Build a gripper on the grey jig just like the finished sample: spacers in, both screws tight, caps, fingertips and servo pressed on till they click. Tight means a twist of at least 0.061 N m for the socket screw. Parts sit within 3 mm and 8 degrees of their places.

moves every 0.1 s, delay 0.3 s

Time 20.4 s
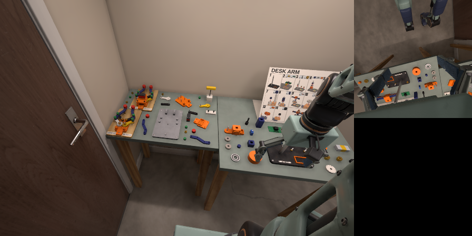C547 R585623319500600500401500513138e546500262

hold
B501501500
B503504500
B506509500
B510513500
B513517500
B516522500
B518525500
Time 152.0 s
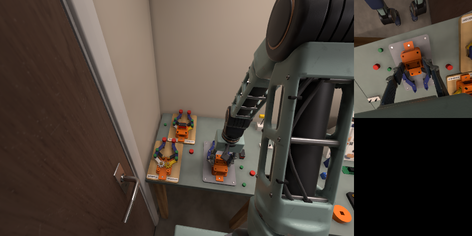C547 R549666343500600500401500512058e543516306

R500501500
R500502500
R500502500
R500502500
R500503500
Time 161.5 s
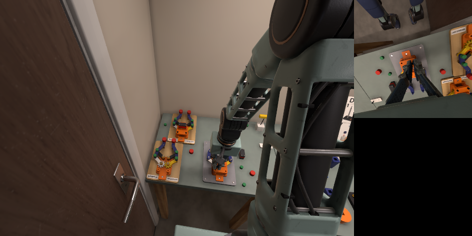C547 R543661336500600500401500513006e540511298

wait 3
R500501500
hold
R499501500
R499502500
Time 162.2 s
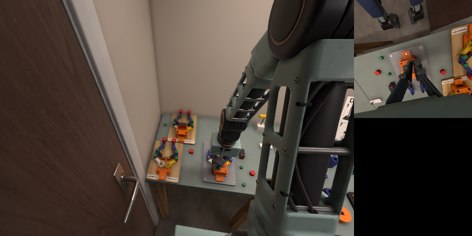C547 R543662336500600500401500513006e540512299

R499503500
R499503500
R500503500
R500503500
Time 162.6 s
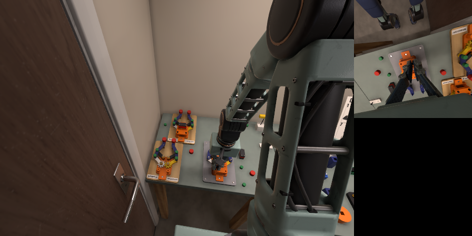C547 R543663336500600500401500513006e540512300

R500503500
R500503500
R500504500
R500503500
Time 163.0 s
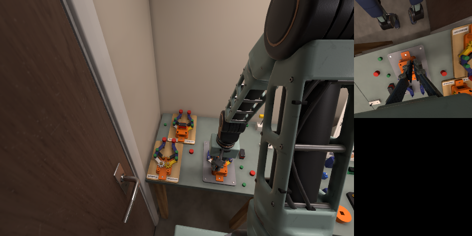C547 R543664336500600500401500513006e540513301

R500503500
hold
R500502500
hold
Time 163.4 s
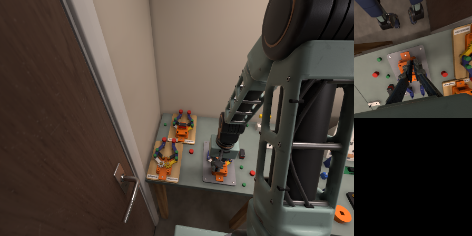C547 R543665336500600500401500513006e540514302

R500501500
hold
hold
hold
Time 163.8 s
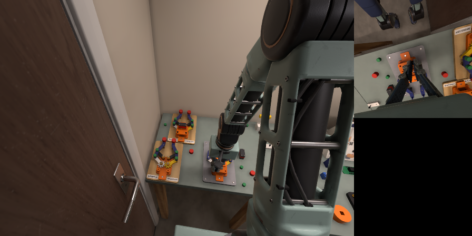C547 R543666336500600500401500513006e540515303

R500500500500499500514
R500500500500499500507
hold
hold
hold
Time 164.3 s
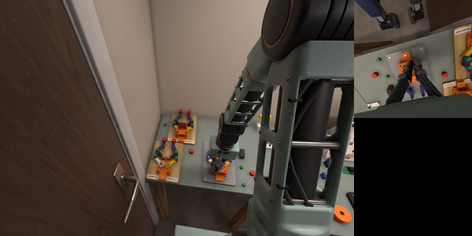C547 R543666336500600500401500513007e541515303

hold
R500494500
R501488500
R507484503
R515485507
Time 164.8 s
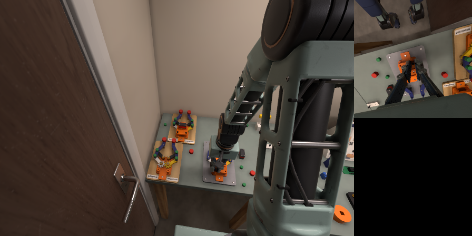C547 R543666336500600500401500512013e541515303

R524491512
R530498515500501500504
R533503516
R532503516
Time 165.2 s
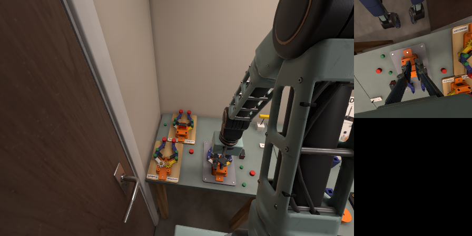C547 R546660337500600500401500512013e542511298

R532502515500500499497
R532502515
R533503516
R533503516
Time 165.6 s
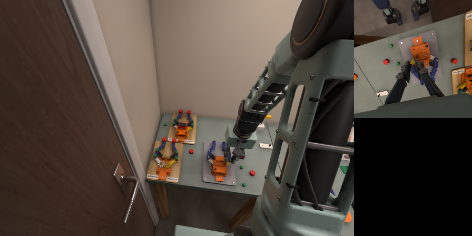C547 R559660344499600500401499513017e550514301

R533502516
R533501515
R532502515
R533502516501500500504
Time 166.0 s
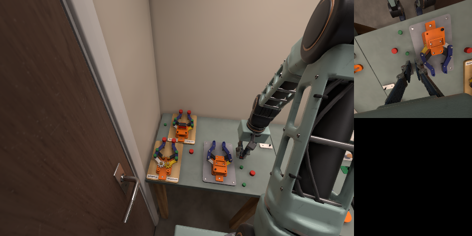C547 R574661351500600499401500513015e557518305

R533502516
R533502516
R533502516
R533502516
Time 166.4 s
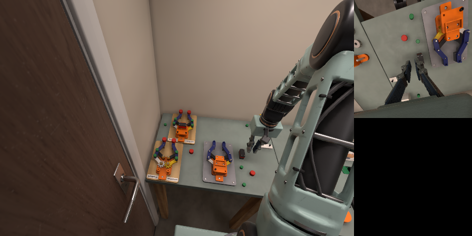C547 R588662358500600500401500513017e565523309

R534502517
R532503516
R531506515500500499503
R528511513
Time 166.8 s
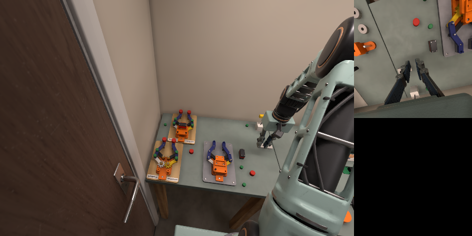C547 R603663365499600500401499513019e573530312

R517517508500500500497
R507520503
R502518501
R501513501501500499500
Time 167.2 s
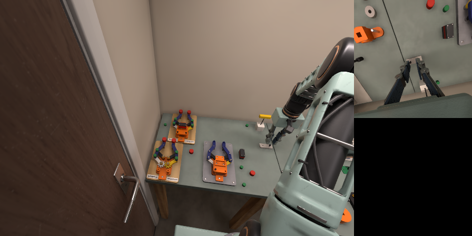C547 R616666372500600499401500513022e579539316

R500506501
R499502500
hold
hold
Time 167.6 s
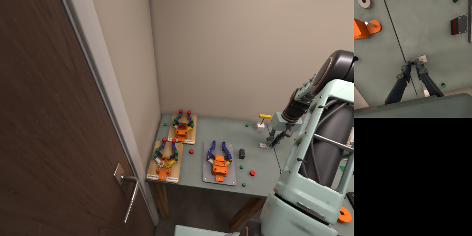C547 R618673373499600499401499513016e582545318

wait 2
R501500499500500500484
hold
R500500500
hold
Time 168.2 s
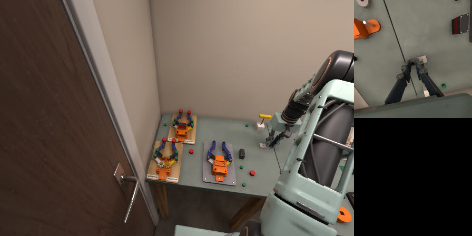C547 R618674373500600500401500513016e582545319

hold
hold
hold
hold
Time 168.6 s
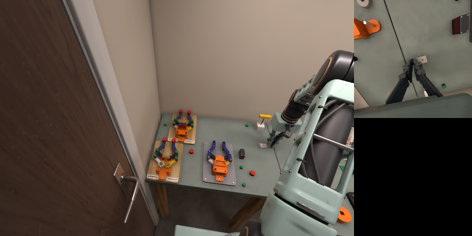C547 R618674373500600500401500513007e582545319

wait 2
R500496500
R500491500
R500486500
R500482500
R500477500
R499475498
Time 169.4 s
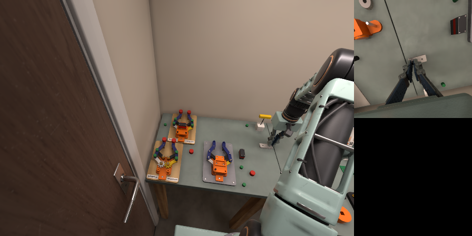C547 R618671373500600500401500513006e582544318

R491477494
R483482490
R476490486
R474497484
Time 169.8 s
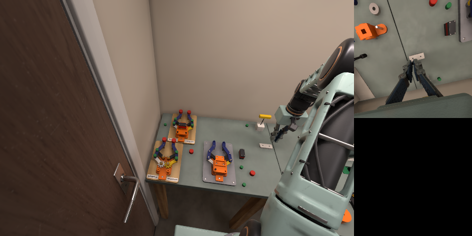C547 R617661372500600500401500513006e580538315

R472500484
R472500484
R472500484
R472500484
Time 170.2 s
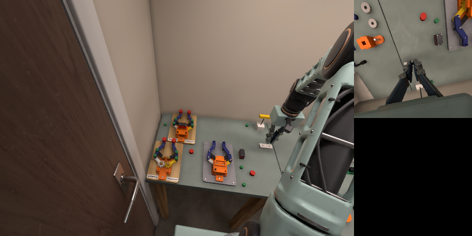C547 R608658367500600500401500513006e574529311

R472500484
R472500484
R472500484
R472499484
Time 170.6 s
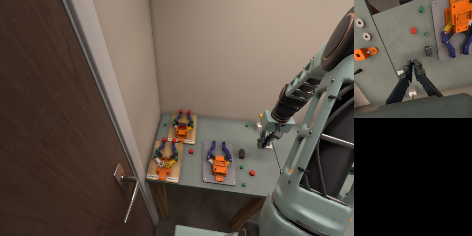C547 R595658359500600500401500513006e568523307

R472499483
R472500483
R472500484
R472500484
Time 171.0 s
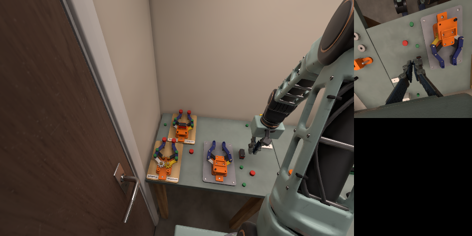C547 R583657352500600500401500513006e562518303

R472500484
R473500484
R473499484
R473499484
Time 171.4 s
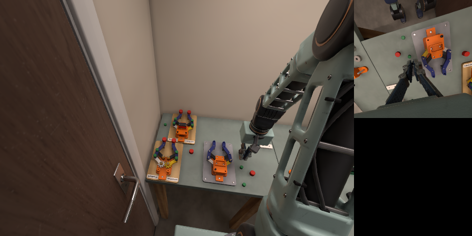C547 R570658344500600500401500513006e555514300

R476501486
R480503489
R487507492
R492510495
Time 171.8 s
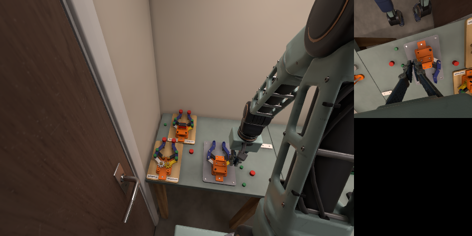C547 R559657337500600500401500513006e549511296

R496510498
R499508499
R500505500
hold
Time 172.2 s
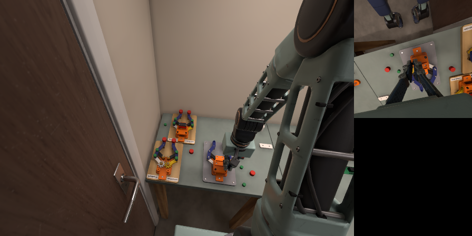C547 R554661334500600500401500513006e547511297

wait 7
R500501500
R500502500
R500502500
R500502500
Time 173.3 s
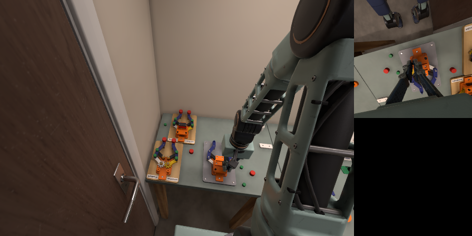C547 R554662334500600500401500513006e547512299

R500503500
R500503500
R500503500
R500503500
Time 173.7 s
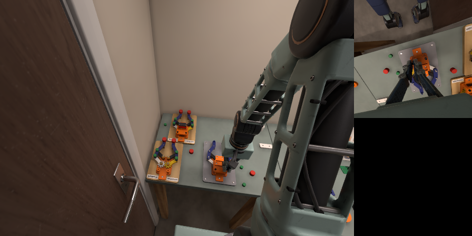C547 R554663334500600500401500513006e547513300

R501503500
R500502500
R500502500
R500502500
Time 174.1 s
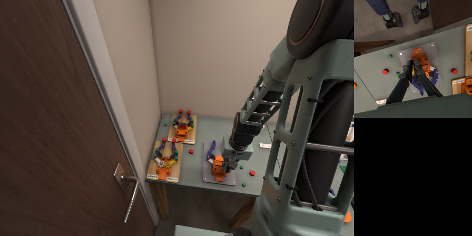C547 R554664334500600500401500513006e547513301

R500502500
R500502500
hold
R500501500
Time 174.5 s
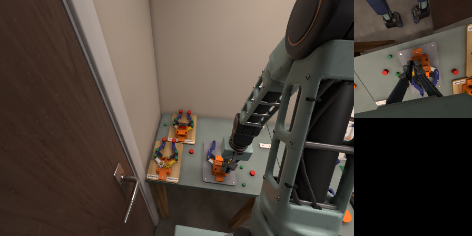C547 R554666334500600500401500513006e548514302

hold
hold
R500501500500500500514
R500501500500500500507
hold
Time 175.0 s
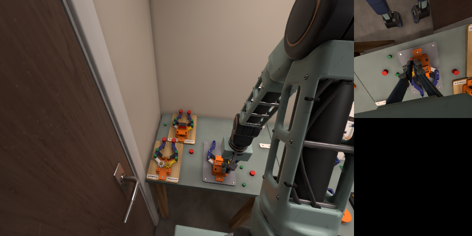C547 R554666334500600500401500513006e548514302

R500500500
hold
hold
hold
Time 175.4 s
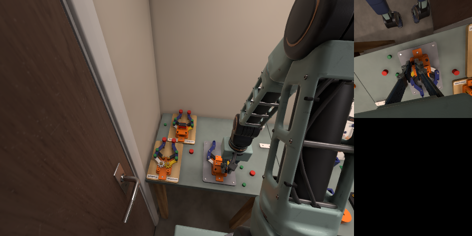C547 R554666334500600500401500513014e548515302

R500494500
R500486500
R501477501500499500500
R503473502500497500505
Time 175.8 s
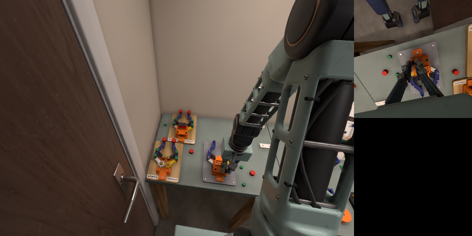C547 R554666334500600500401500513013e548514302

R509474509500492500500
R515479516500486500503
R519487521500483500500
R519494520499482500500
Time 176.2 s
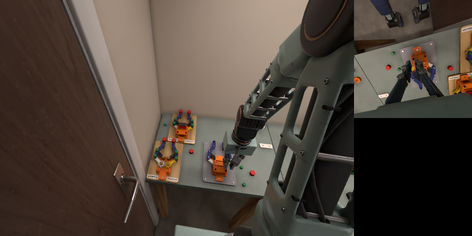C547 R554657335500600500401500511013e547510294

R520496521500482500500
R520496522500482500500
R520496521500482500500
R519496520500483500504
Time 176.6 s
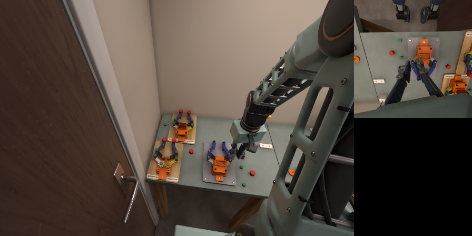C547 R561651342500600500401500487016e551509293

R520496521501482500500
R519496521501482500505
R519496521500482500500e509508509
R519496520500482499500
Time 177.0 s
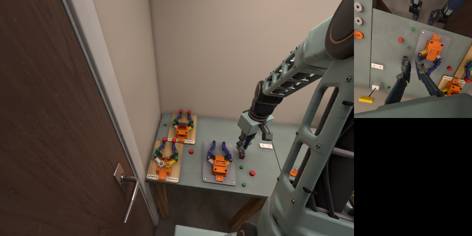C547 R571649353500600499409499458018e557512296

R519496520501482499500
R519495519501483500500
R520495520500483500505
R519496521500482500504
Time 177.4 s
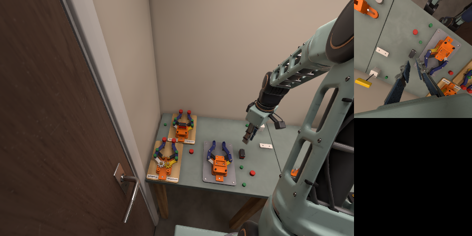C547 R579647362500600499424500435021e562516300

R519496521500482500500
R520496521501482500500
R521496521501482500500
R520496521501483500500
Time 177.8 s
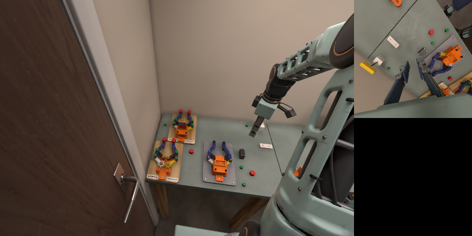C547 R588645371500600499445499417026e568521304

R521496522500483499505
R521496523500483499500
R523498526501486500500
R524501528501491500497
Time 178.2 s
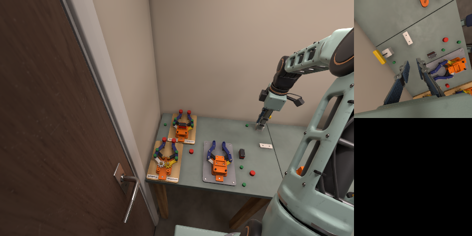C547 R596643380499600500469499405025e575527308

R524503530500495500500
R522505531
R520513528501500499500
R517520523
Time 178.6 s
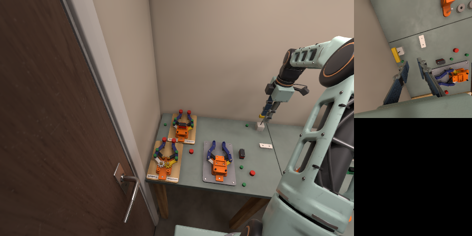C547 R607642392500600499487499401029e580537314

R510524514
R504524506
R500520501
R499514500
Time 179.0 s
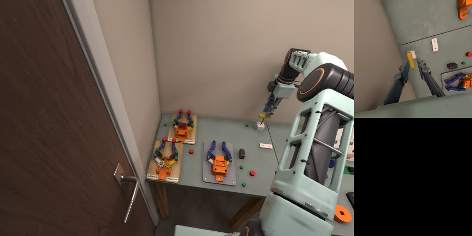C547 R614647402500600499488499401027e583555324

R500508500
hold
hold
hold
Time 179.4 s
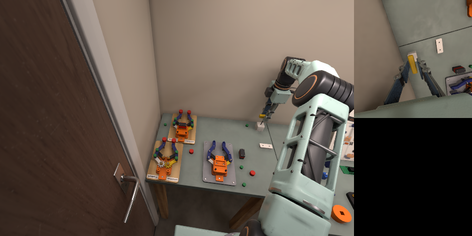C547 R615656404500600500488500401027e584561326

hold
hold
R499499500500500500473
hold
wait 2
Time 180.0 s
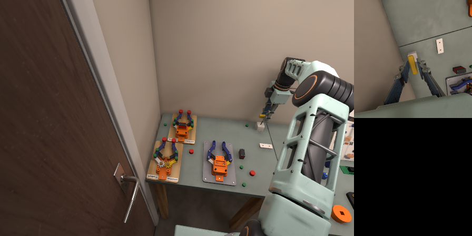C547 R615657404500600500488500401027e584561325

hold
hold
hold
hold
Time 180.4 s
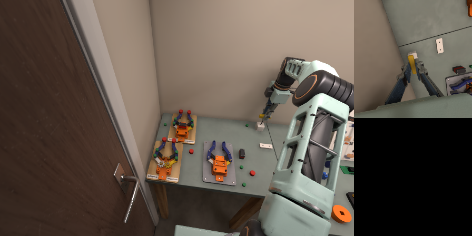C547 R615656404500600500488500401015e584560325

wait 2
R500496500
R500492500
R499486500
R499482500
R500476500
R498473498
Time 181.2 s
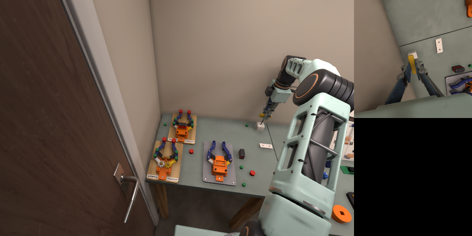C547 R615654404500600500488500401014e584559325

R492475491
R484479483
R478488476
R476495472
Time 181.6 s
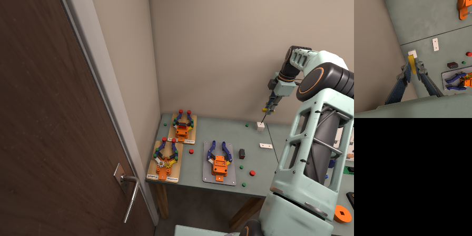C547 R614644403500600500488500401014e583555323

R476498471
R476497473
R475497472
R475497471
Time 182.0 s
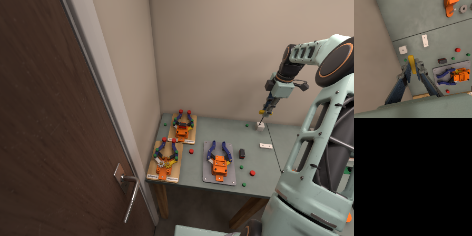C547 R604639392501600501488501401014e580538315

R475497471
R474497472
R474497472
R475498471
